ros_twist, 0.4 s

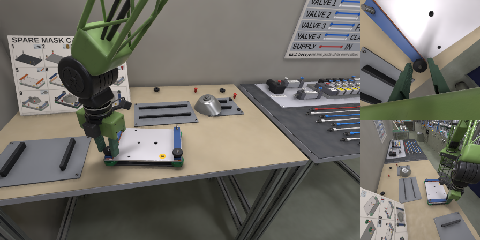R 884 260 45, 0 0 -100, -95 -30 0, 37. Base. Camera 500 435 446, 49 -65 -58, -77 -64 6

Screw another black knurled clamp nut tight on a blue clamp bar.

twist: {linear: {x: 0.000, y: 0.000, z: -0.001}, angular: {x: 0.00, y: 0.00, z: 1.50}}
gripper: {position: 0.037}
cmd_vel: {linear: {x: 0.000, y: 0.000}, angular: {z: 0.000}}
